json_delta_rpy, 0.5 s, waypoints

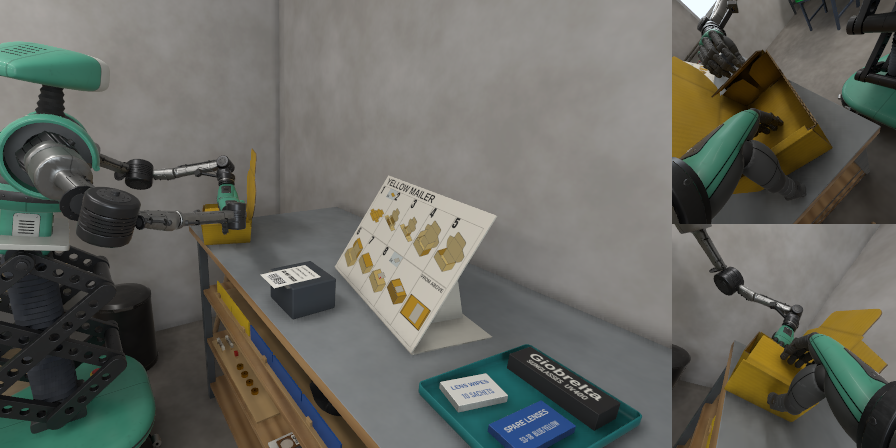R 482 -155 863, 12 66 -74, 22 71 66, 57, tips 15 11 124, 21 83 125, 4 83 125, -12 84 122, -28 85 109. L 547 51 798, 1 1 -100, 32 95 2, 96, tips 16 8 123, 21 -106 124, 4 -106 125, -13 -107 122, -28 -103 103. Base. Camera 114 -1310 1224, 54 79 -29, 83 -56 4

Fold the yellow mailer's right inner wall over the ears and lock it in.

{"right": {"position": {"x": 9.3, "y": 26.7, "z": -1.9}, "rotation": {"roll": -2.1, "pitch": -1.9, "yaw": -3.2}, "thumb": {"thumb_x": 0.1, "thumb_y": -0.3, "thumb_z": 0.0}, "index": {"index_x": 0.0, "index_y": 0.3, "index_z": 0.2}, "middle": {"middle_x": 0.0, "middle_y": 0.0, "middle_z": 0.8}, "ring": {"ring_x": 0.0, "ring_y": -0.2, "ring_z": 0.0}, "little": {"little_x": 0.0, "little_y": 0.1, "little_z": 0.0}}, "left": {"position": {"x": -0.4, "y": -0.1, "z": -10.0}, "rotation": {"roll": 2.0, "pitch": 0.0, "yaw": 0.1}, "grip": 0.88, "thumb": {"thumb_x": -0.5, "thumb_y": -0.6, "thumb_z": 0.1}, "index": {"index_x": 0.0, "index_y": 0.2, "index_z": 0.1}, "middle": {"middle_x": -0.6, "middle_y": 6.0, "middle_z": 1.7}, "ring": {"ring_x": 0.1, "ring_y": -0.2, "ring_z": -0.1}, "little": {"little_x": -0.3, "little_y": -1.3, "little_z": -1.1}}, "base": {"forward": 0.1, "left": 0.1, "turn_left": 0.0}}
